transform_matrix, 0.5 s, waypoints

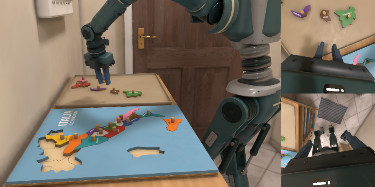R 331 -120 331, 0 0 -100, 0 -100 0, 110. L 290 547 92, 11 -25 -96, -92 -40 0, 26. Base. Camera -607 1014 375, 77 -55 -32, -59 -81 0
right matrix: 1.000 0.000 0.000 0.331 0.000 -1.000 0.000 -0.120 0.000 0.000 -1.000 0.331; gripper: 0.110
left matrix: 0.380 -0.918 0.111 0.290 -0.884 -0.396 -0.248 0.547 0.272 -0.004 -0.962 0.092; gripper: 0.026
base: 0.000 0.000 0.000

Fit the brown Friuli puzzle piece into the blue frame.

left matrix: 0.402 -0.903 0.150 0.367 -0.849 -0.429 -0.308 0.462 0.343 -0.004 -0.940 0.070
